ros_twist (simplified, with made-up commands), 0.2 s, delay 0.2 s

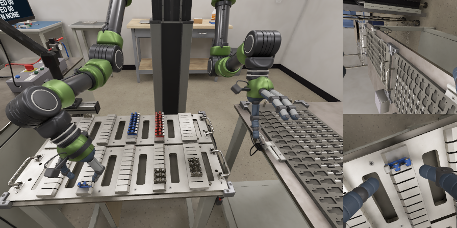R 696 -304 75, -1 -14 -99, -23 -96 13, 70, tips 0 -34 146, 12 31 147, -12 74 147. L 671 220 223, 88 0 -47, -47 0 -88, 126, tips 0 75 145, 12 -74 147, -12 -74 147. Base. Camera 987 -71 512, -79 6 -61, 6 100 2

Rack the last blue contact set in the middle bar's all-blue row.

right_twist: {linear: {x: 0.001, y: -0.002, z: -0.050}, angular: {x: 0.00, y: 0.00, z: 0.00}}
right_gripper: {position: 0.069}
right_thumb: {thumb_x: 0.000, thumb_y: 0.000, thumb_z: 0.000}
right_index: {index_x: 0.000, index_y: 0.000, index_z: 0.000}
right_middle: {middle_x: 0.000, middle_y: 0.000, middle_z: 0.000}
left_twist: {linear: {x: 0.000, y: 0.000, z: 0.000}, angular: {x: 0.00, y: 0.00, z: 0.00}}
left_gripper: {position: 0.126}
left_thumb: {thumb_x: 0.000, thumb_y: 0.000, thumb_z: 0.000}
left_index: {index_x: 0.000, index_y: 0.000, index_z: 0.000}
left_middle: {middle_x: 0.000, middle_y: 0.000, middle_z: 0.000}
cmd_vel: {linear: {x: 0.000, y: 0.000}, angular: {z: 0.00}}
